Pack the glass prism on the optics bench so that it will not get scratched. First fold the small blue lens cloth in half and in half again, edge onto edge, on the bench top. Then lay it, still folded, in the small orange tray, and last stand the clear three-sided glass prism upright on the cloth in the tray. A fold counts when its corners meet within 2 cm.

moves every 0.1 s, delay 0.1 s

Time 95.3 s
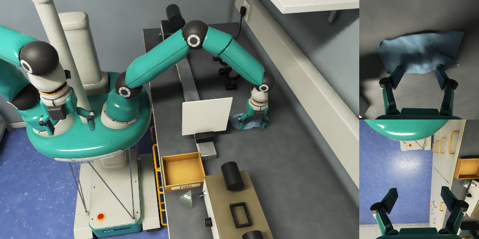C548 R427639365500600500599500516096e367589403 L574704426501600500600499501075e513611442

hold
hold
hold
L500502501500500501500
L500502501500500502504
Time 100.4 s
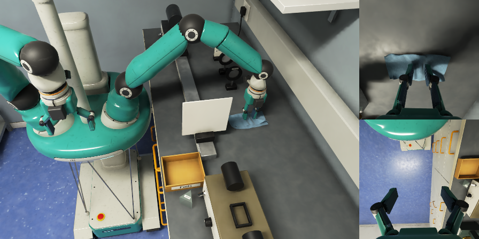C548 R427639365500600500599500516096e367589403 L574701436500600500599500516026e511609446

L501507499
L500504500
L500502500500500500490
L500502499
L500502499500500500490
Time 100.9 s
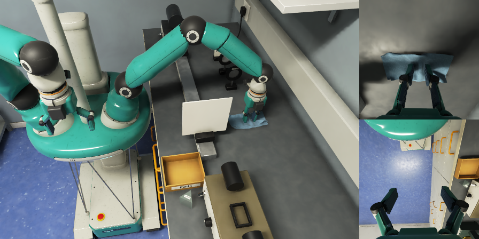C548 R427639365500600500599500516096e367589403 L574702435500600500599500516025e512609446

L500502499500500500490
L500502499500500500492
L500502499500500501493
L500502499
L500502499500499500495
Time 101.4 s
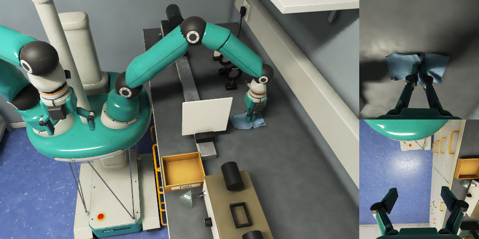C548 R427639365500600500599500516096e367589403 L574702435500600500599500515005e512609445

L500500499
L499492500
L500483501
L499476501500501495500
L498475501502500490500
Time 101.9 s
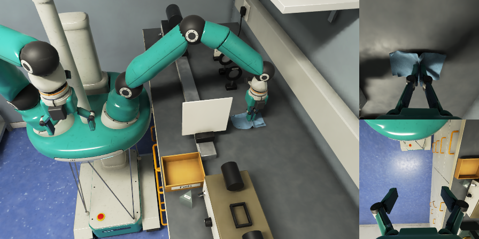C548 R427639365500600500599500516096e367589403 L574698435501600500599499516002e511608445

L498476501503500483500
L498478500504500478500
L497479500504500476500
L497480500504500477500
L498483500503500481500
